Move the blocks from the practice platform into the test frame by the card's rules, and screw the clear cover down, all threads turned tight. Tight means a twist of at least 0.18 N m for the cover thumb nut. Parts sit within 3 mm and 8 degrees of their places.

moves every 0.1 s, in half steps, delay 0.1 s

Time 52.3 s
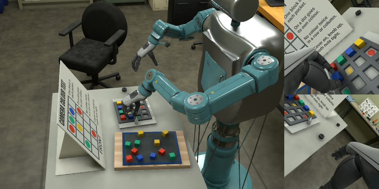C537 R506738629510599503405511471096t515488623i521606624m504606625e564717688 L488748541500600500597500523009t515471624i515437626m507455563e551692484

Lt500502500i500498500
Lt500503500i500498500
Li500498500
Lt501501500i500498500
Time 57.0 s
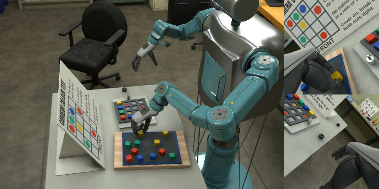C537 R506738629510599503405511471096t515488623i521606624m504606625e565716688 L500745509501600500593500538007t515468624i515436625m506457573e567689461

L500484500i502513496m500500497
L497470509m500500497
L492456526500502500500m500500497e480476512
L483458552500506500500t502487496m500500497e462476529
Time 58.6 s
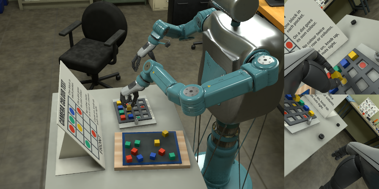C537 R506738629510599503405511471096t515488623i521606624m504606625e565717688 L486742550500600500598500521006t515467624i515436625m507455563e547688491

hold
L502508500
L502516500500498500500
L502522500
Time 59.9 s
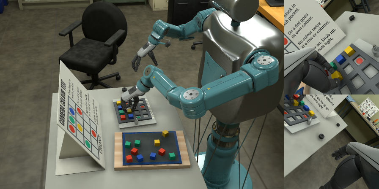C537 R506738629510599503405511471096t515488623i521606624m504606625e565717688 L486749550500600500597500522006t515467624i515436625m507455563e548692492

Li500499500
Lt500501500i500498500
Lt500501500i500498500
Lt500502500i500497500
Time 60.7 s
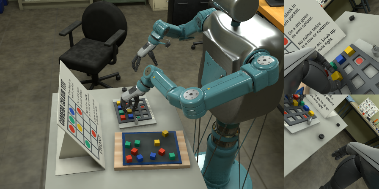C537 R506738629510599503405511471096t515488623i521606624m504606625e565717688 L487748550500600500597500522012t515471624i515434624m507455563e548692492

Li500496501
hold
L500500500
Li499496501
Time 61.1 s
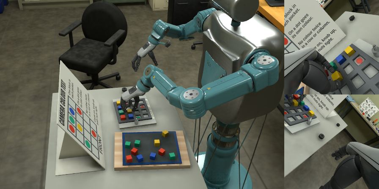C537 R506738629510599503405511471096t515488623i521606624m504606625e565717688 L487748550500600500597500522012t515471624i515433625m507455563e548692492

L500500500
L500496500i499496500
L500490500
L500482500i500498500
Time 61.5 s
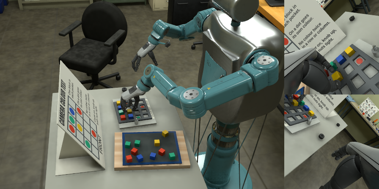C537 R506738629510599503405511471096t515488623i521606624m504606625e565717688 L487747550500600500597500522014t515471624i514429625m507455563e547691491

L501466496t501502500i501502500m500501503
L502448489500496500500t501503500i501503500m500501507e496468489
L504446477500488500500t500503500m500502507
L507464458500474500500m499500506
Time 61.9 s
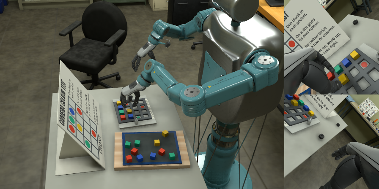C537 R506738629510599503405511471096t515488623i521606624m504606625e565716688 L487738547500600500597500526015t515474624i515431625m507457569e547686489

L511484445500466500500m500500502
L510494443500462498500m500500502
L510498443500462498500m500500502
L511500445498462500500
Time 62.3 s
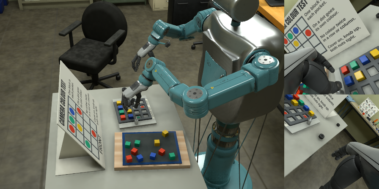C537 R506738629510599503405511471096t515488623i521606624m504606625e565716688 L489736536500600501586499550015t515475624i515431625m507457572e549686485

L511500445498462500500m500499502e507498484
L511500445500462500500
L510500443500462500500
L512500443500462498500
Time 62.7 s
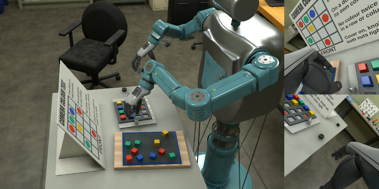C537 R506738629510599503405511471096t515488623i521606624m504606625e565716688 L492736524499600501569500572016t515475624i516431625m507456574e551687481

L510500443498462498500
L511500445498462500500e504488485
L511500445498462500500e503470481
L510500441500462500500e503462481
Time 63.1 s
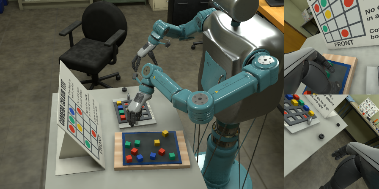C537 R506738629510599503405511471096t515488623i521606624m504606625e565717688 L494736512499600500546500589016t515475624i516431625m507456574e552685478

L510500443500464498500e505464483
L511500445500468498500e505470483
L508498454500478500500e507476483
L506498466500488500500e507482484
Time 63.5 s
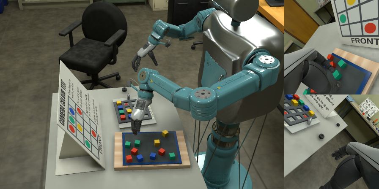C537 R506738629510599503405511471096t515488623i521606624m504606625e565717688 L496736501500600500525500597016t515475624i516431625m507456574e553678474

L505498481e505488491
Le501494496
hold
L498500500
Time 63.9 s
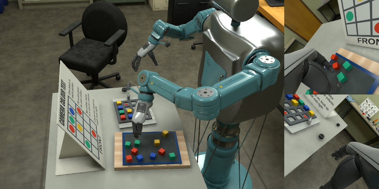C537 R506738629510599503405511471096t515488623i521606624m504606625e564717688 L497735498500600500523500597016t515475624i516431625m507456574e554677472

hold
L499508494t500501500i500499500
L497520484500498500500
L497530480
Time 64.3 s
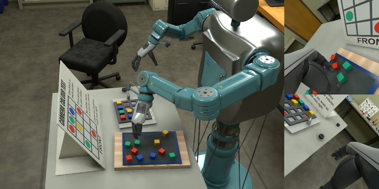C537 R506738629510599503405511471096t515488623i521606624m504606625e564717688 L496737497500600500523500597017t515475624i516431625m507456574e554677472

L496534487500498500500
L499534494
L500528500
L500518500
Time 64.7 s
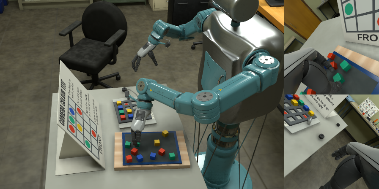C537 R506738629510599503405511471096t515488623i521606624m504606625e564717688 L496744495500600500522500598017t515476624i516431625m507456574e555681472

hold
L500502500
hold
L500500500
Lt500496500i499504500
hold
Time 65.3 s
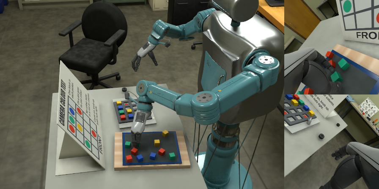C537 R506738629510599503405511471096t515488623i521606624m504606625e564717688 L496745495500600500522500598017t515475624i516431625m507456574e555682472

Li500504500
Lt500497500i500505500
Lt500497500
Lt500497500i500505500
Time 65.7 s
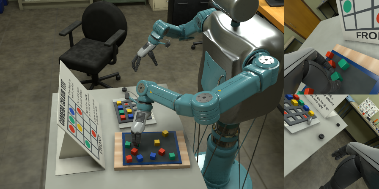C537 R506738629510599503405511471096t515488623i521606624m504606625e564717688 L496745495500600500522500598010t515471624i515436625m507456574e555682472

Lt500499500i500502500
Lt500494499i501507498m500500498
Lt501489497i502512496m500500497
Lt501487496i502513495m500500497
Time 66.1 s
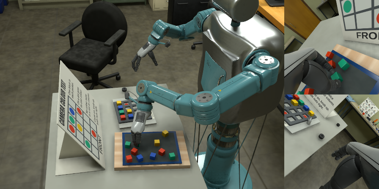C537 R506738629510599503405511471096t515488623i521606624m504606625e564717688 L496745495500600500522500598008t515470624i515439625m507456573e555682472

L500494500t501485496i502514496m500500497
L500484500i502513496m500500497
L499470508500502500500m500500497
L496456523500504500500m500500497
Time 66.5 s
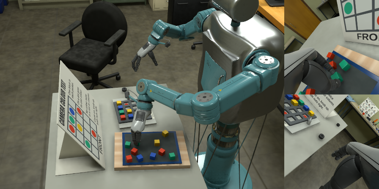C537 R506738629510599503405511471096t515488623i521606624m504606625e564717688 L496742495500600500522500597007t515469624i515439625m507456569e555680472

L491460542500514500500e487474517
L490474557500526500500m500500497
L489490565500534500500
L487498565500536500500m500500497
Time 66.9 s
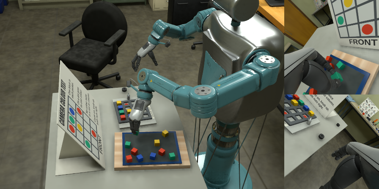C537 R506738629510599503405511471096t515488623i521606624m504606625e565716688 L494736506500600500538500593007t515469624i515439625m507456566e552677476

L487500565500536500500
L489500565500536500500
L489500565500538500500t502486496m500499499e486492525
L487500565500538500500e486490525
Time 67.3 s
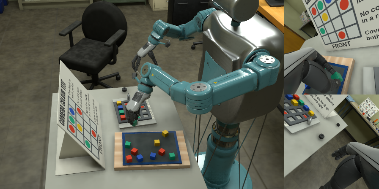C537 R506738629510599503405511471096t515488623i521606624m504606625e565716688 L491736520500600499561500579007t515469624i515439625m507456564e549676481

L487500565502536500500e488494524
L487500565502536500500
L489500565500538500500
L489500563500538502500
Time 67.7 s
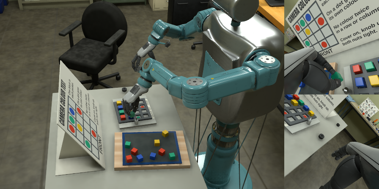C537 R506738629510599503405511471096t515488623i521606624m504606625e565716688 L489736534500600499581500559007t515469624i515439625m507455563e546675487

L487500563502536502500
L487500565502536500500
L489502567500536500500e489496530
L487504567500536500500e489496532
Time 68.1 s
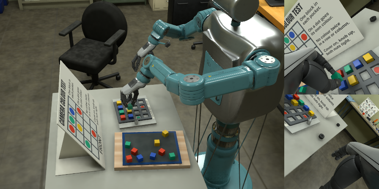C537 R506738629510599503405511471096t515488623i521606624m504606625e565717688 L486736548500600500593500536007t515469624i515439625m507455563e544675493

L488512561500528500500e492506534
L490524550502516502500e494516534
L494530534502508502500
L496526515
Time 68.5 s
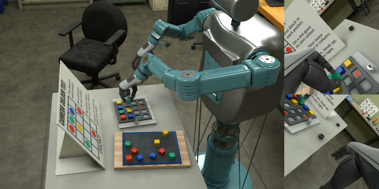C537 R506738629510599503405511471096t515488623i521606624m504606625e565716688 L484740559500600500598500522007t515469624i515439625m507455563e542678500

L500518502500500500500
hold
hold
hold
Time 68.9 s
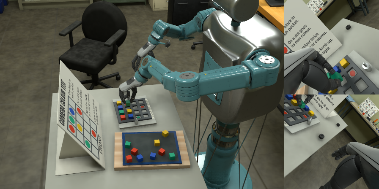C537 R506738629510599503405511471096t515488623i521606624m504606625e565716688 L484742559500600500598500522007t515469624i515439625m507455563e542679501

L498508498
L498516498502500498500
L500520500501500496500
L500520500
L500518500
